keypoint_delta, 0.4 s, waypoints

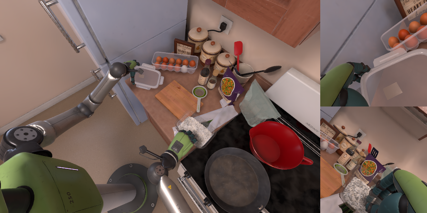R 61 681 188, 37 84 39, 49 -54 68, 0, tips 16 40 124, 22 54 125, 3 52 125, -13 52 121, -28 59 109. L -206 733 600, 2 100 10, -15 10 -98, 96, tips 15 17 120, 21 -114 120, 4 -110 122, -12 -107 121, -28 -105 102. Camera 830, -7 89 45, 100 8 0

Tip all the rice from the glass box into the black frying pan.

R551481428514501482522495486t503539477i498477488m501491495r501496498l500500500 L502554516498491482494513474t501493501i498513504m500502501r500500500l500500500
